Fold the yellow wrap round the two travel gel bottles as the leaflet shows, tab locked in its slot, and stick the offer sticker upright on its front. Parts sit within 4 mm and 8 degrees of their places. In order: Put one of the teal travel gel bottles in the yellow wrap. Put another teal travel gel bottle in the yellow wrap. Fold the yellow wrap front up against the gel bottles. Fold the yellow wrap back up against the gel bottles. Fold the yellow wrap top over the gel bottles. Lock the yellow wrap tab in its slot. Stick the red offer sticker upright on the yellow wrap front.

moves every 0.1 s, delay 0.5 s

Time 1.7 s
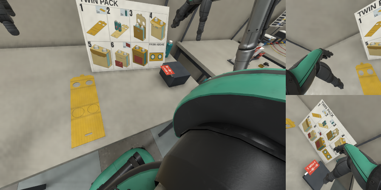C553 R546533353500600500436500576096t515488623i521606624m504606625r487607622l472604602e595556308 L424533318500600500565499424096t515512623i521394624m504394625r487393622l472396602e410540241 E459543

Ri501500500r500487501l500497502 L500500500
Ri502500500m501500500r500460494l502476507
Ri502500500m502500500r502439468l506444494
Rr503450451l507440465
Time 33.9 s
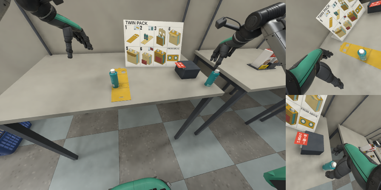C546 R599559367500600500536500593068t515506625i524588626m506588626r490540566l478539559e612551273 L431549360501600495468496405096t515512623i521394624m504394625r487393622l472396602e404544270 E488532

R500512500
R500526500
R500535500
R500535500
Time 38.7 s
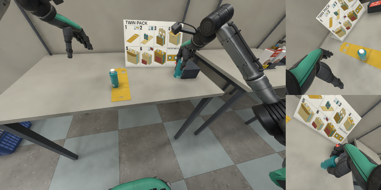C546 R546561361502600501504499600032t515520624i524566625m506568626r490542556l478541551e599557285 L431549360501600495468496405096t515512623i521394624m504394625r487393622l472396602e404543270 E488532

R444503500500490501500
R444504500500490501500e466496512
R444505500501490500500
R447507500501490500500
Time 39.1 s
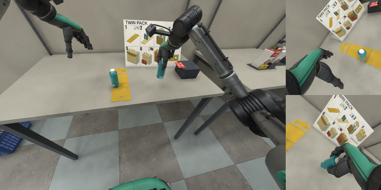C546 R523563361502600501489499599032t515520624i524566625m506568626r490542556l478541551e586559293 L431549360501600495468496405096t515512623i521394624m504394625r487393622l472396602e404543270 E488532

R450509499501491500500
R460514498501492500500t501528492m500484493r500501500
R472519496501494501500
R485521497500496501500
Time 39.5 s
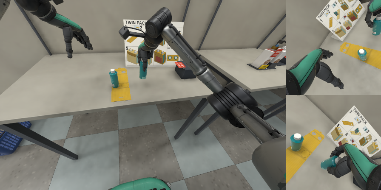C546 R499565361502600501475499597032t515520624i524566625m506568626r490542556l478541551e571559299 L431549360501600495468496405096t515512623i521394624m504394625r487393622l472396602e405543270 E488532

R493518498
R498510499
hold
hold
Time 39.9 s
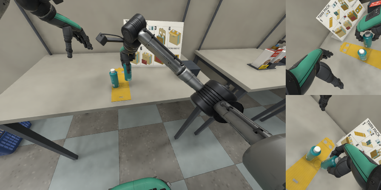C546 R480570361503600502462499593031t515520624i524565625m506567626r490543556l478541551e557558301 L431549360501600495468496405096t515512623i521394624m504394625r487393622l472396602e405543270 E488532

hold
hold
hold
hold
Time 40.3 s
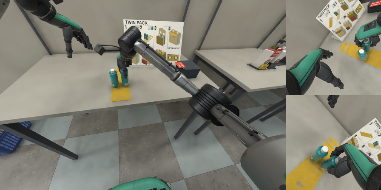C546 R476577360502600502460499592031t515520624i524565625m507567626r490543556l478541551e555562300 L431549360501600495468496405096t515512623i521394624m504394625r487393622l472396602e405543270 E488532

hold
R499502498
R497505497
R498506497
R499504498
R500503499
R500502500
hold
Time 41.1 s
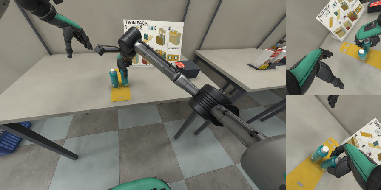C546 R476578359502600502460499592031t515520624i524565625m507567626r490543556l478541551e555562300 L431549360501600495468496405096t515512623i521394624m504394625r487393622l472396602e405543270 E488532

R500501500t502522495i498492498m499488495
Rt500508499i499497500m500496499
Rt500499500i500501500m500501500
Rt500499500i500501500
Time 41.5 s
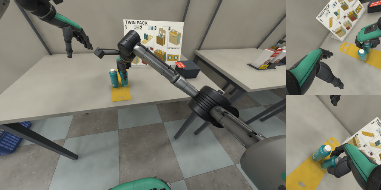C546 R476579359502600502460498592031t515520624i524565625m507567626r490543556l478541551e555563299 L431549360501600495468496405096t515512623i521394624m504394625r487393622l472396602e404543270 E488532

Rt500498500i500502500m500501500
Rt500498500i500502500m500502500
Rt500495500i500507500m500507500r500499501l500499501
Rt500492500i500512500m500513500r500500503l501497503
Rt500492500i500513500m500512499r500499504l500499504
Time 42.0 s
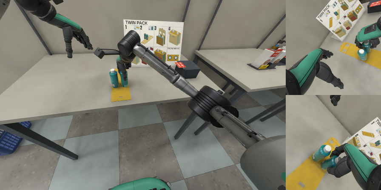C546 R476579359502600502460499592034t515519625i524567625m507569626r490543556l478541551e555563300 L431549360501600495468496405096t515512623i521394624m504394625r487393622l472396602e405543271 E488532

Rt500497500i499509500l500499503
Rr500497504l500501504
Rr500498504
R500498499l500500503
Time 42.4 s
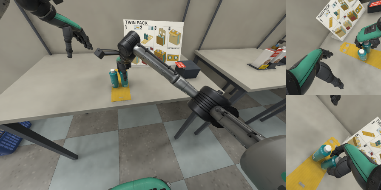C546 R476580359502600502460499592040t515516625i524570625m507572626r490543556l478541551e555563299 L431549360501600495468496405096t515512623i521394624m504394625r487393622l472396602e405543270 E488532

R500489499r500500502
R500478500501500501500r500500502
R500468499501501501500l501500501
R501463495501501501500r500500502e497482506 L501500501
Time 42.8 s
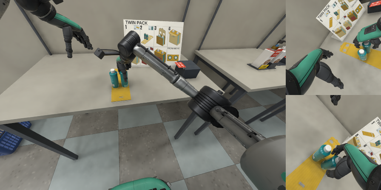C546 R476580359502600502460499592059t515510625i524583625m507584625r490541561l478539555e555563299 L431549360501600495468496405096t515512623i521394624m504394625r487393622l472396602e405543270 E488532

R503468481e504487504 L507504507
R507477467501501501500 L514509515
R508486458501501501500 L521515525
R508493456501501501500 L526518531
